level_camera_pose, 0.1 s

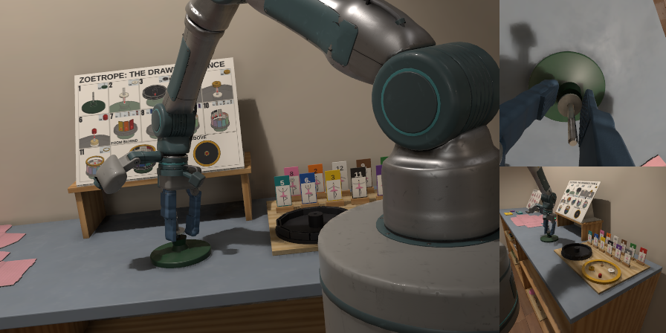R -214 415 1168, -13 99 -10, -80 -16 -58, 36. Base. Camera 1213, -3 23 97, 99 11 0
R446604542487599490420484442036 B500500500

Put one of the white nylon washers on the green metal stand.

R447603542487599490420484442044
